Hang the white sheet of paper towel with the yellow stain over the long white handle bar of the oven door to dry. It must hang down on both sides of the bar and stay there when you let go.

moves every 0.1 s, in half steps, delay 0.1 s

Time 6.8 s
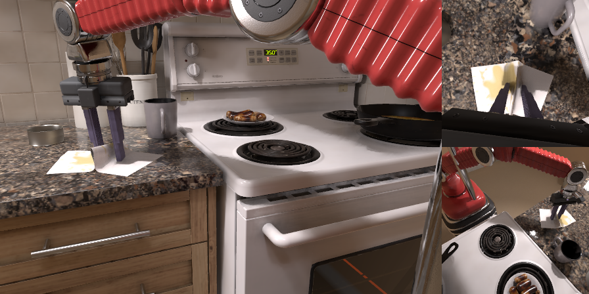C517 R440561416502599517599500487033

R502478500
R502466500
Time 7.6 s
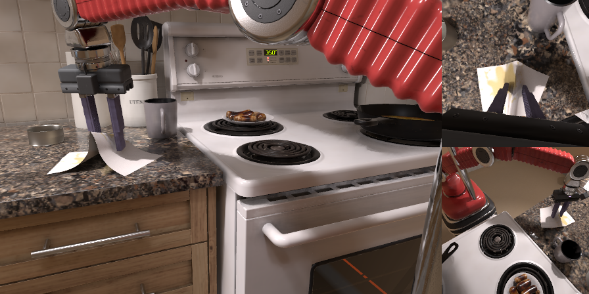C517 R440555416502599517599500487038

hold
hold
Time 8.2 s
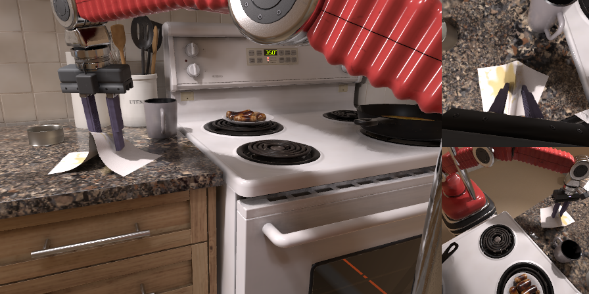C517 R440555416502599517599500487035

R502496500500500500490
R500496500500500500490
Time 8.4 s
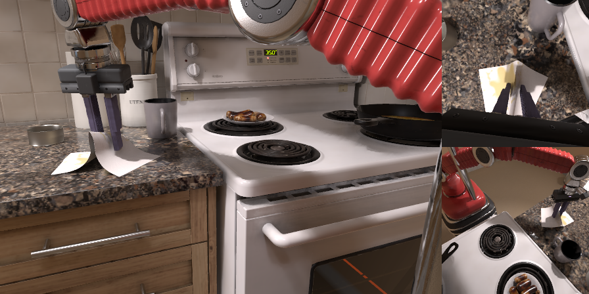C517 R440555416502599517599500487025

R500498500500500500490
R500498500500500500492
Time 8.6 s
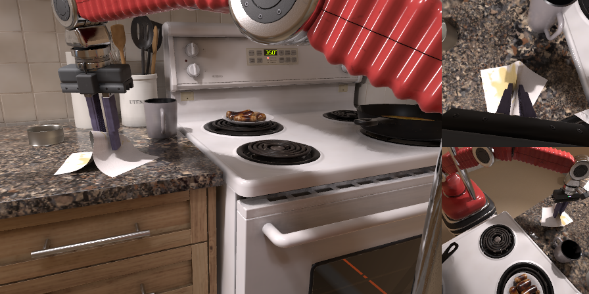C517 R440555416502599517599500487015

R500496500500500500493
hold
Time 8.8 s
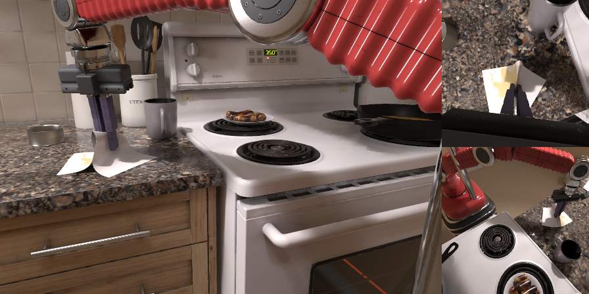C517 R440555416502599517599500487006

R500498500500500500495
R502498500
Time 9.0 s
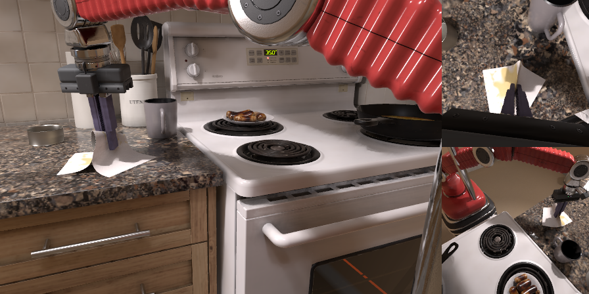C517 R440555416502599517599500487002

hold
R502486500
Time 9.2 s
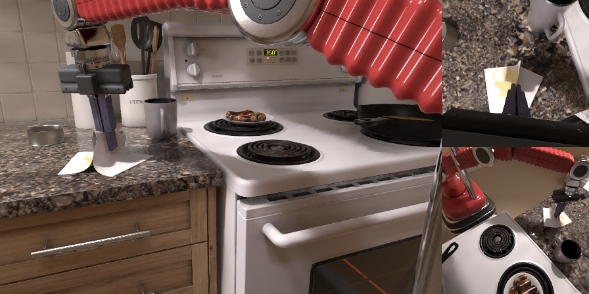C517 R440555416502599517599500487002

R500470500502500500500
R504448501504500501500
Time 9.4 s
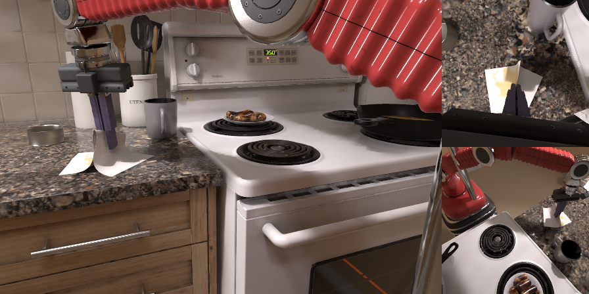C517 R440553416502598517599500487002

R512426502508500499500
R522414504511500498500
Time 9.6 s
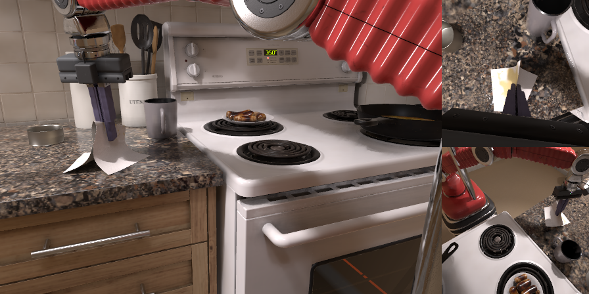C517 R441548416502598519599501487002

R528412503509500497500
R528426501
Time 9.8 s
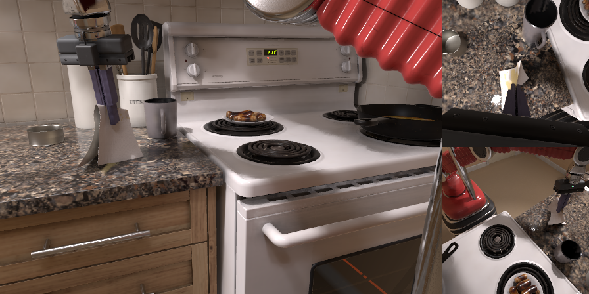C517 R443539416503597523599500487002

R524444502
R514466502
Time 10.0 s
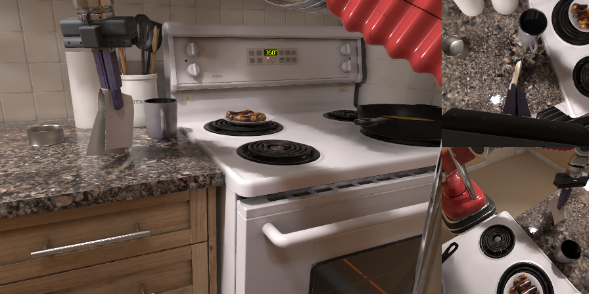C517 R446532416503597524599500487002

R506484501
hold
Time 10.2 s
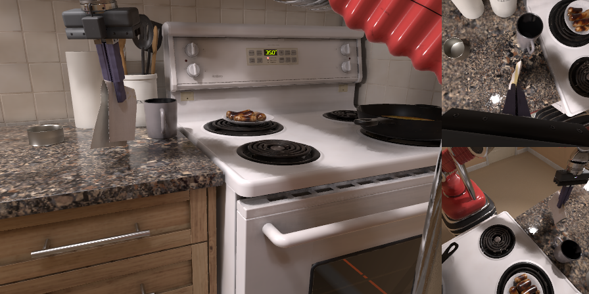C517 R447529417503597524599500487002

hold
hold
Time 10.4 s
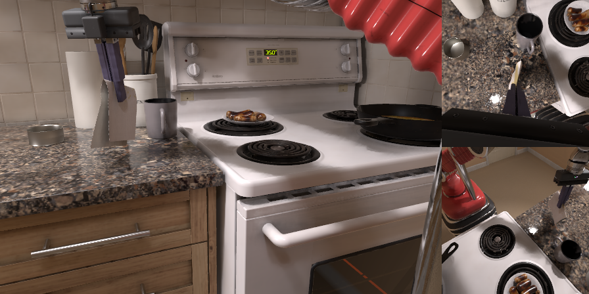C517 R447529417503597524599500487002

R515498507500494500500
R532498515500488500500
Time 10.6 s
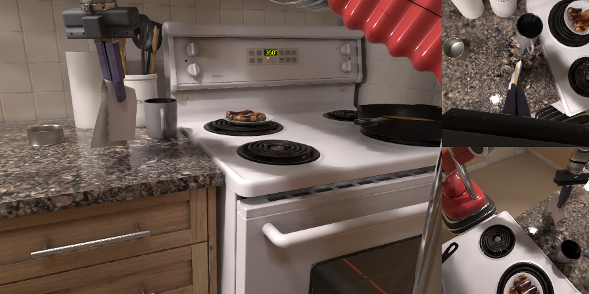C517 R448530417503597524599500489002

R554494529500478502500
R568494540500470502500
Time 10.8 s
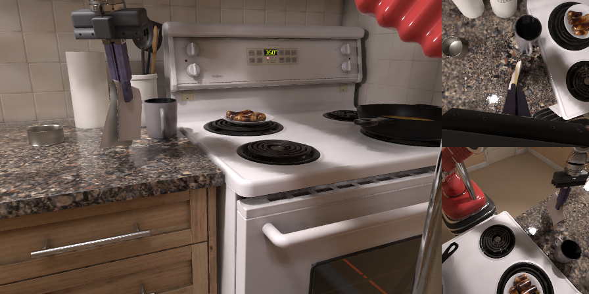C517 R453530420501597524600500496002

R583494550500466500500
R584496554500462500500
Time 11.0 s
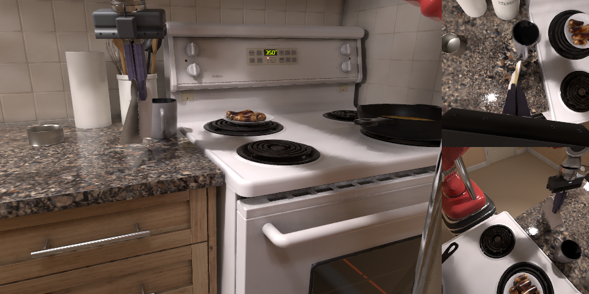C517 R461529425498597524600500508002

R586496559500460500500
R583496560500460500500
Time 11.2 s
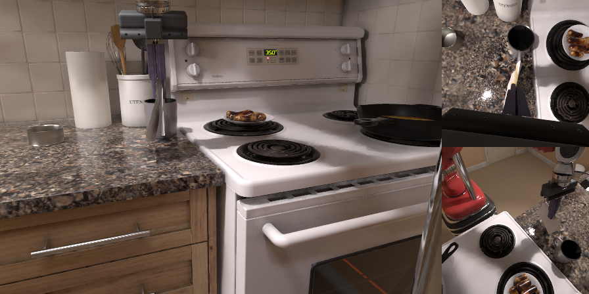C517 R470529431494597523597501523002

R581498560500460500500
R583496560502460498500
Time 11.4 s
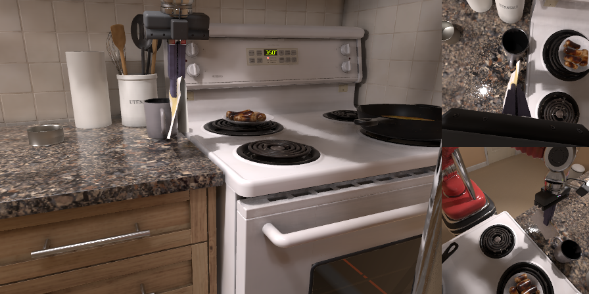C517 R477529435492597522594501533002

R588496557502462498500
R589494551502462500500
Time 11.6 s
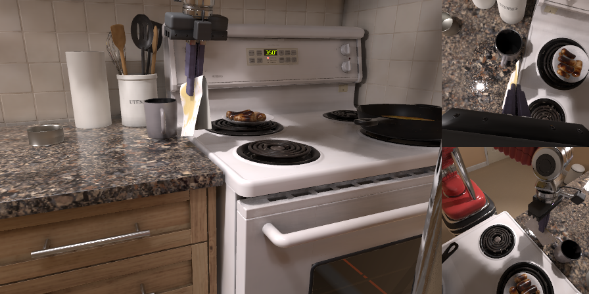C517 R485529442489597521589500546002

R592496544500460500500
R594496534502460500500
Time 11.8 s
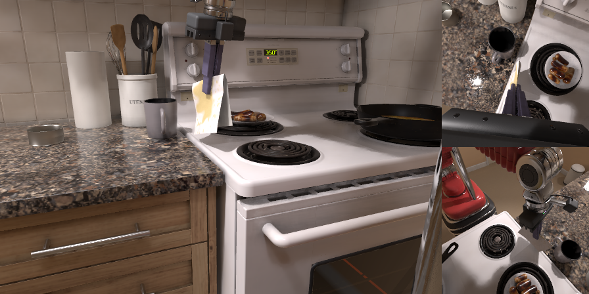C517 R495529447485597520581501558002

R594498518502460500500
R593494499504460503500
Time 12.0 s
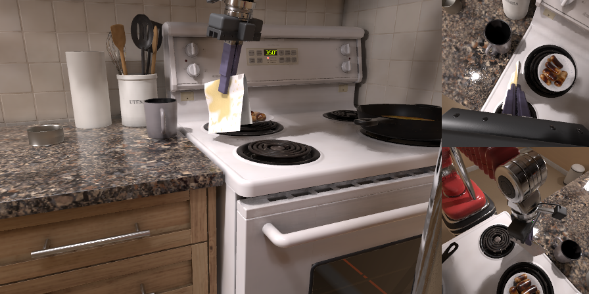C517 R505529450482597518572500569002

R589496476505462505500
R582494455505462507500
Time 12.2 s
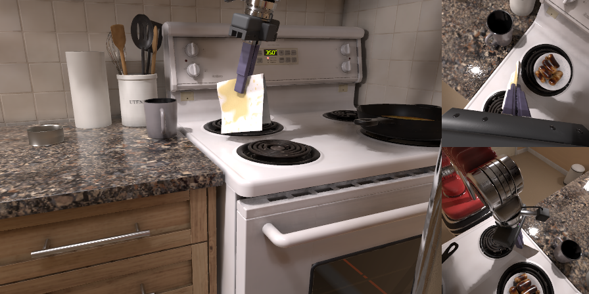C517 R517529448477596517559500581002

R574494433505462509500
R568494418505462509500
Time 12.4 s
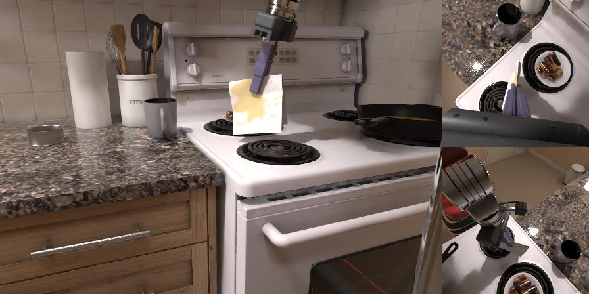C517 R523529444473595515550500587002

R562496407505462509500
R559498400503460509500
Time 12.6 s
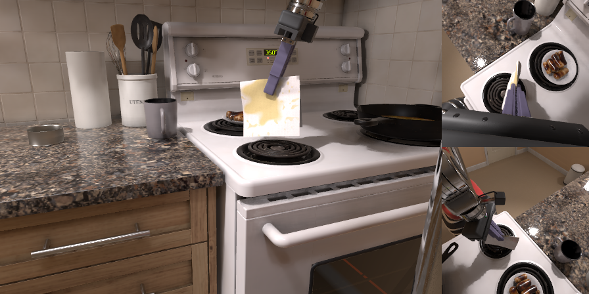C517 R531529432466593513535499594002

R555500398501460508500
R554500395499460506500
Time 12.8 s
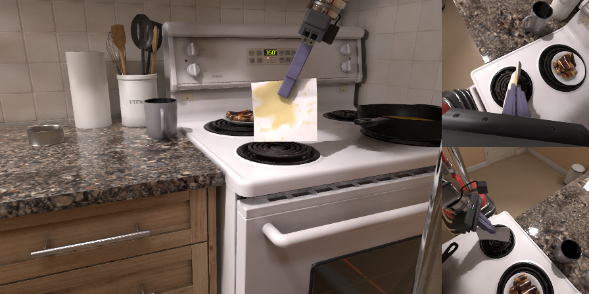C517 R537529421462592509521499598002

R552504395497460506500
R552506395497460506500
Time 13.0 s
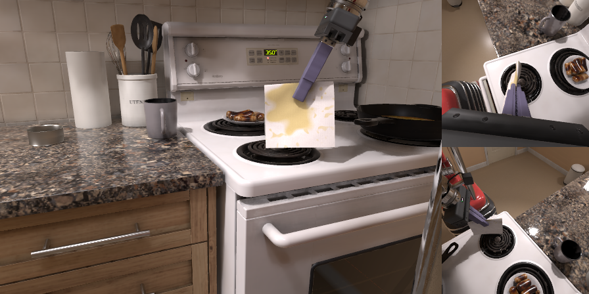C517 R543529410459591504507499600002

R553516397497460504500
R553526399498460502500
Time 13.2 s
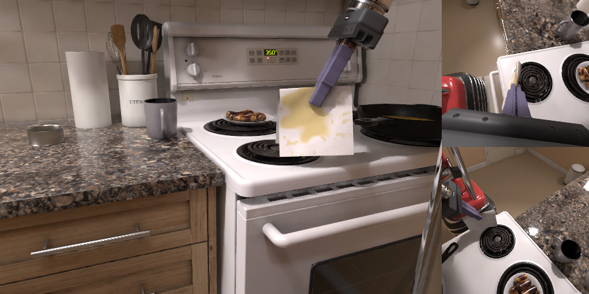C517 R547530402457590499496499600002

R549546411498460502500
R543562424498464502500
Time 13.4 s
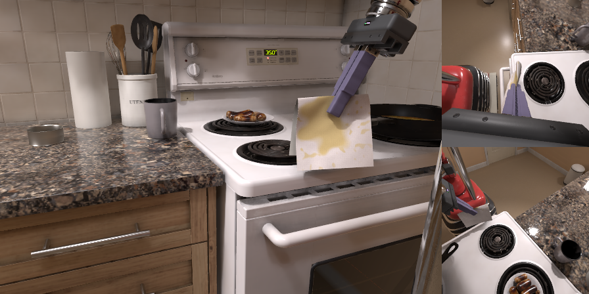C517 R552534392456590493482499598002

R533568445498472500500
R524562463498482500500
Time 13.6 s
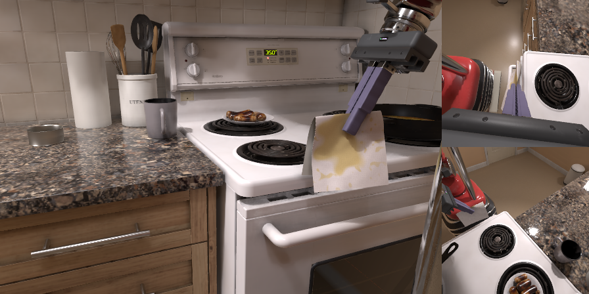C517 R557543384457589486469499595002

R513546480498490498500
R508530489
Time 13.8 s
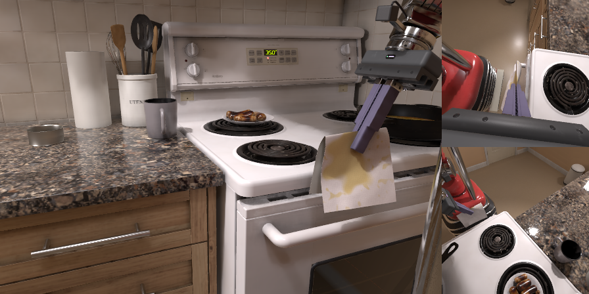C517 R559548381457589484466500594002

R503514496500498498500
R500504498
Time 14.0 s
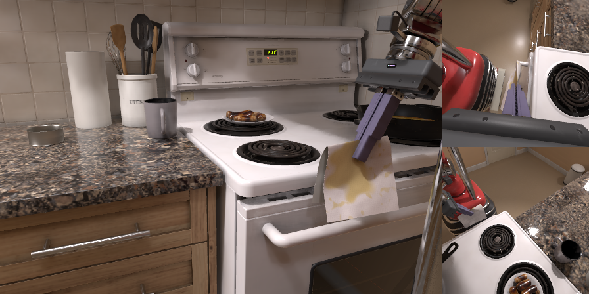C517 R559551381458589484465500594002

hold
hold
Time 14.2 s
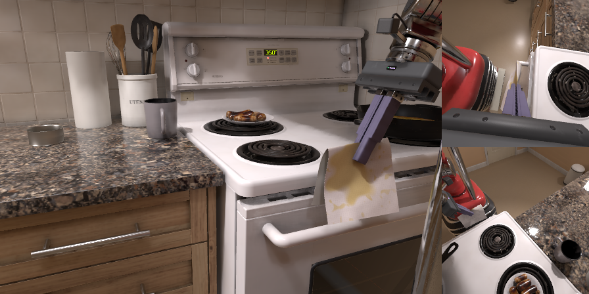C517 R559551381458589484464500593002

R500496500500500502500
hold
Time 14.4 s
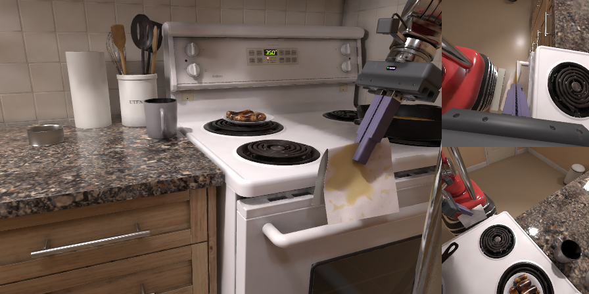C517 R559551381458589484464500593002

hold
R497512506
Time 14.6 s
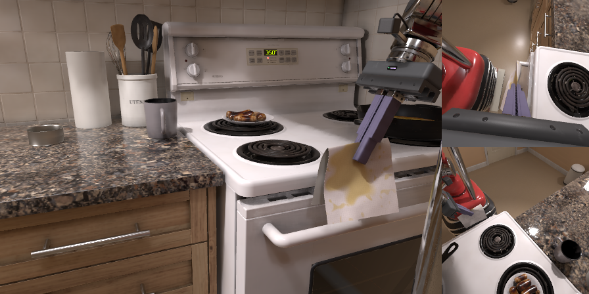C517 R559551381458589484464500593002

R496526512
R493534515
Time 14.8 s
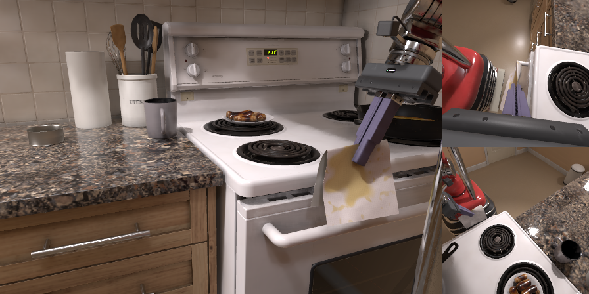C517 R559553381458589483464500593002

R493536517
R494540513
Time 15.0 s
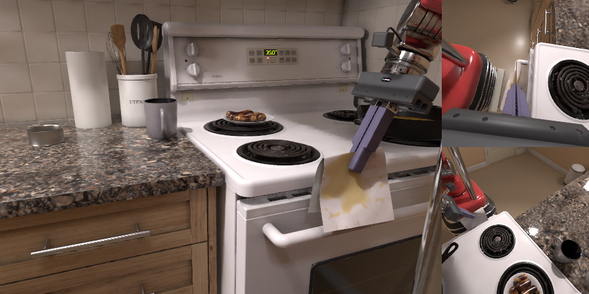C517 R558557383458589483464501593002

R497542508
R500544500
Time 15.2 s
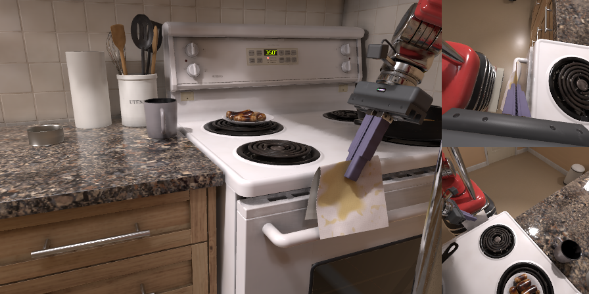C517 R558562384458589483464500593002

R503542496
R503542492
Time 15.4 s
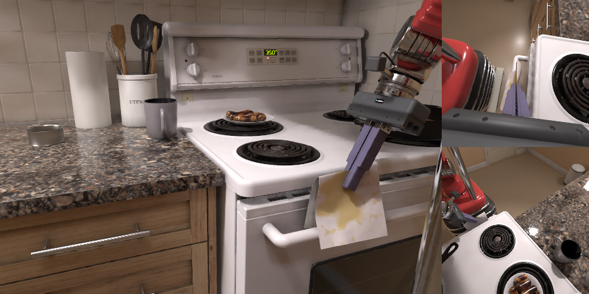C517 R558566384458589483464500593002

R503538492
R503530494
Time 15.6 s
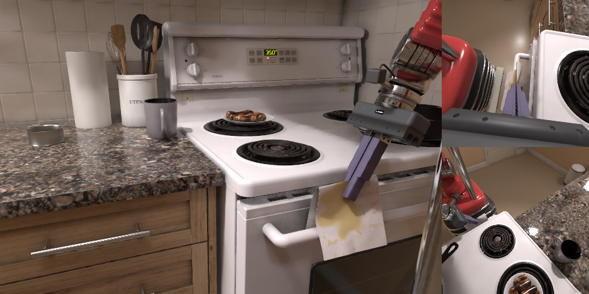C517 R558572383457589484464500593002

R503520494
R502510498
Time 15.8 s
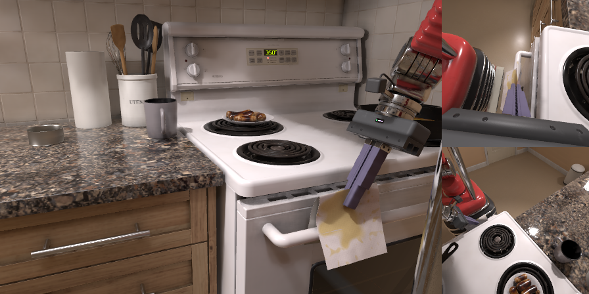C517 R558574383458589483464500593002

hold
hold
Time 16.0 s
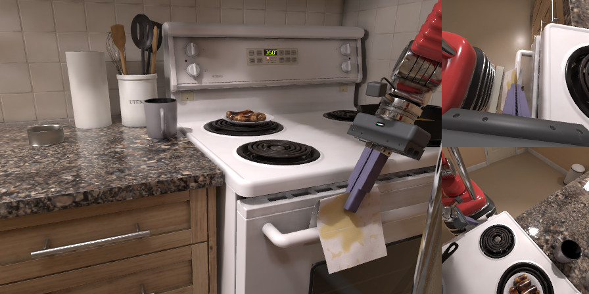C517 R558575383458589484464500593002

hold
R500496500500500500540
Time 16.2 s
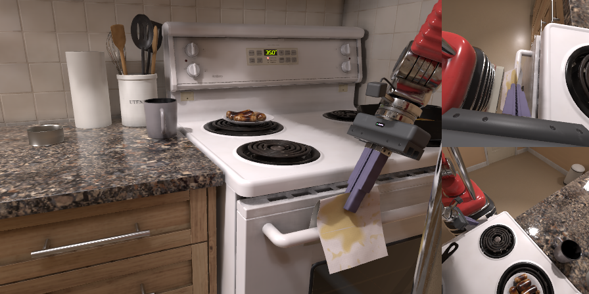C517 R558575383458589484464500593002

R500496500500500500540
R500498498500500500540
R500498498500500500540
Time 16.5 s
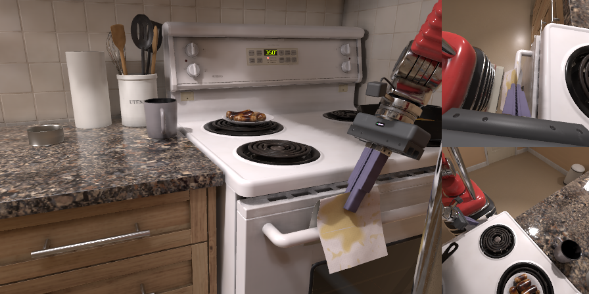C517 R558575383458589484464500593002

R500496500500500500540
R500496500500500500534
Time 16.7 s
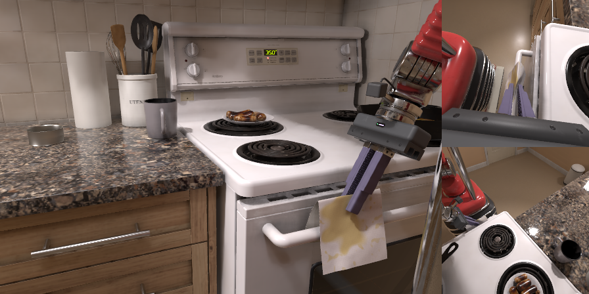C517 R559575383458589484464500593021

hold
hold
